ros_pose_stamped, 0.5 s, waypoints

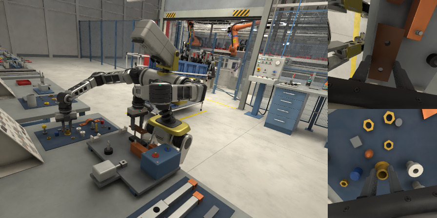R 438 -406 27, 0 0 -100, -97 26 0, 23. L 218 -25 129, 0 0 -100, 100 -9 0, 47. Base. Camera 865 646 588, -75 -57 -34, -63 77 10
right_pose: {position: {x: 0.4379, y: -0.4059, z: 0.0269}, orientation: {x: 0.609, y: -0.793, z: -0.002, w: 0.000}}
right_gripper: {position: 0.0226}
left_pose: {position: {x: 0.2175, y: -0.0254, z: 0.1294}, orientation: {x: 0.739, y: 0.674, z: 0.001, w: 0.002}}
left_gripper: {position: 0.0467}
base: {forward: 0.0000, left: 0.0000, turn_left: 0.000}

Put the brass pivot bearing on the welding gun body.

right_pose: {position: {x: 0.4342, y: -0.3718, z: 0.0772}, orientation: {x: 0.610, y: -0.793, z: -0.002, w: 0.001}}
right_gripper: {position: 0.0000}
left_pose: {position: {x: 0.2159, y: -0.0259, z: 0.1110}, orientation: {x: 0.739, y: 0.674, z: 0.001, w: 0.001}}
left_gripper: {position: 0.0369}
